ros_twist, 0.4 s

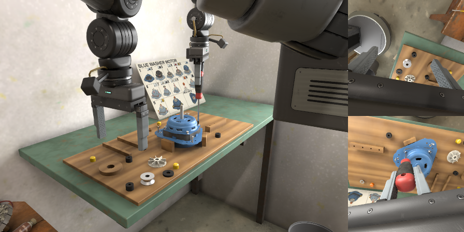R 470 -188 249, 1 0 -100, -26 97 -1, 31. L 420 271 205, 0 0 -100, 100 1 0, 110. Base. Camera 39 647 430, 51 -80 -32, -84 -54 -1

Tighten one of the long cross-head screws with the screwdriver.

right_twist: {linear: {x: 0.002, y: 0.000, z: 0.010}, angular: {x: 0.01, y: 0.00, z: 0.03}}
right_gripper: {position: 0.000}
left_twist: {linear: {x: 0.000, y: 0.000, z: 0.000}, angular: {x: 0.00, y: 0.00, z: 0.00}}
left_gripper: {position: 0.110}
cmd_vel: {linear: {x: 0.000, y: 0.000}, angular: {z: 0.000}}
